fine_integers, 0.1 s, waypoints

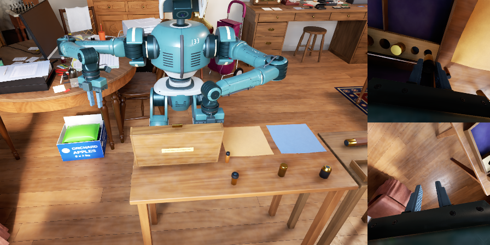R 304 -380 951, 8 -4 -100, 42 91 0, 30. L 442 92 869, 0 0 -100, -3 100 0, 26. Base. Camera 1253 -58 1529, -81 5 -59, 6 100 0
30352,-38042,95099,6545,29875,-279,3020,44164,9186,86856,457,-31397,-72,2594,0,0,0

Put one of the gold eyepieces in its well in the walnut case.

30364,-37920,95110,6542,29876,-279,3020,44139,8983,85379,466,-31407,-6,1611,-11,5,5
